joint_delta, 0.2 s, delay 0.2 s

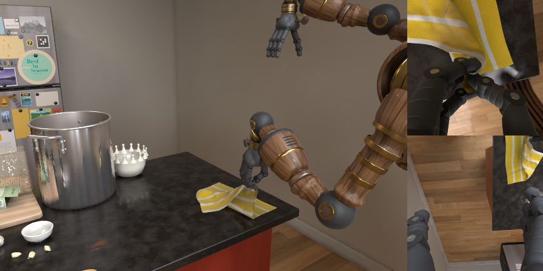R joints 112 -21 6 8 -116 -67, 667 15 1461, 0 0 -100, 0 100 0, 126, tips 0 -75 145, 23 74 147, 0 74 147, -23 74 147. L joints 14 15 110 21 -112 77, 534 288 1028, 20 -8 -98, -35 -94 0, 0, tips 0 -1 140, 23 1 142, 0 -17 148, -23 1 142. Torso joints 908. Camera -248 1030 1514, 79 -54 -28, -56 -83 0

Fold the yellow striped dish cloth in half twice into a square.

L506612496634516660500t500490494i500501499m500518493r500501500
